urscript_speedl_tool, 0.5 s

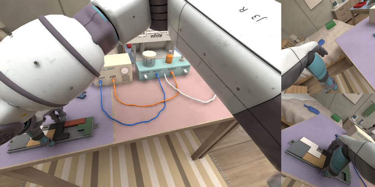R -337 402 221, 0 100 1, -22 -1 98, 81, tips 22 7 153, 30 107 155, 6 108 155. L -702 252 275, 0 100 2, 20 2 -98, 119, tips 21 14 152, 30 -128 154, 6 -130 155. Camera 1235, 0 69 73, 100 0 0

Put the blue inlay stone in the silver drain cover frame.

speedl(in_tool([0.000, 0.000, 0.000, 0.00, 0.00, 0.00]), a=5) # right
rq_move(57) # right
set_thumb([-0.001, -0.008, 0.000]) # right
set_index([0.000, 0.014, 0.000]) # right
set_middle([0.000, 0.010, 0.000]) # right
speedl(in_tool([0.000, 0.000, 0.000, 0.00, 0.00, 0.00]), a=5) # left
rq_move(1) # left
set_thumb([0.000, 0.000, 0.000]) # left
set_index([0.000, 0.000, 0.000]) # left
set_middle([0.000, 0.000, 0.000]) # left
